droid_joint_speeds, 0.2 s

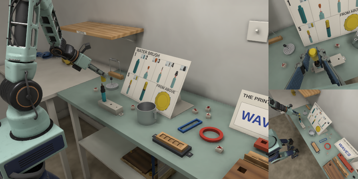R joints -1 16 39 134 83 -41 130, 495 166 196, 72 -12 -69, -16 -99 0, 24. Torso joints 346. Base. Camera -188 -777 638, 63 65 -43, 70 -72 -7

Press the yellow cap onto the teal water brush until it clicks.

[-0.10, 0.16, -0.01, 0.10, -0.23, -0.15, 0.33, 0.87, 0.000, 0.000, 0.000, 0.00]
